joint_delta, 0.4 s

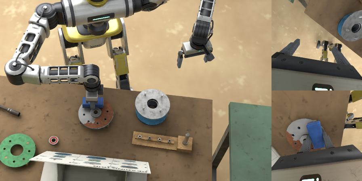R joints 89 36 -88 113 -90 92 3, 388 -107 853, 0 0 -100, -96 28 0, 39. L joints -22 126 31 106 123 -85 30, 390 327 999, 0 0 -100, 0 -100 0, 110. Torso joints 303. Base. Camera 1332 -287 2466, -50 20 -84, 28 96 6

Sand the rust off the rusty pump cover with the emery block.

R494432499443494496578490 L499501501499501500500500 B500500500
